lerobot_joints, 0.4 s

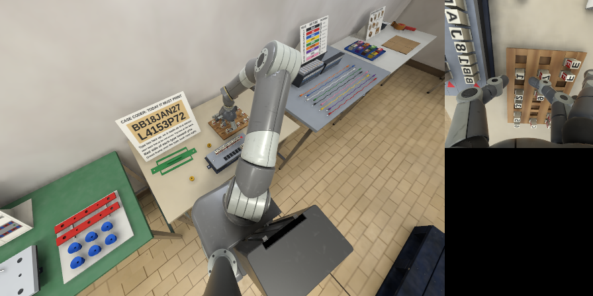R joints 47 48 28 101 -44 46 -21, 558 -241 79, 0 1 -100, 99 12 0, 40, tips 0 -33 176, 30 124 157, 0 30 178, -30 122 159. Torso joints 897. Base. Camera 1 122 872, 46 -26 -85, -50 -87 0
{"j1.pos": 47.5, "j2.pos": 47.5, "j3.pos": 28.0, "j4.pos": 101.3, "j5.pos": -44.5, "j6.pos": 46.3, "j7.pos": -20.8, "grip.pos": 26, "thumb_x.pos": 0.0, "thumb_y.pos": -32.6, "thumb_z.pos": 175.6, "index_x.pos": 30.3, "index_y.pos": 124.1, "index_z.pos": 157.2, "middle_x.pos": 0.0, "middle_y.pos": 30.3, "middle_z.pos": 178.2, "ring_x.pos": -30.3, "ring_y.pos": 122.1, "ring_z.pos": 159.4, "t1.pos": 897.1, "forward.pos": 0.0, "left.pos": 0.0, "turn_left.pos": 0.0}

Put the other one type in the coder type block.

{"j1.pos": 46.8, "j2.pos": 48.7, "j3.pos": 27.2, "j4.pos": 100.8, "j5.pos": -44.8, "j6.pos": 44.6, "j7.pos": -19.7, "grip.pos": 26, "thumb_x.pos": 0.0, "thumb_y.pos": -33.2, "thumb_z.pos": 175.6, "index_x.pos": 30.3, "index_y.pos": 124.4, "index_z.pos": 156.9, "middle_x.pos": 0.0, "middle_y.pos": 29.9, "middle_z.pos": 178.1, "ring_x.pos": -30.3, "ring_y.pos": 125.9, "ring_z.pos": 155.7, "t1.pos": 897.1, "forward.pos": 0.0, "left.pos": 0.0, "turn_left.pos": 0.0}
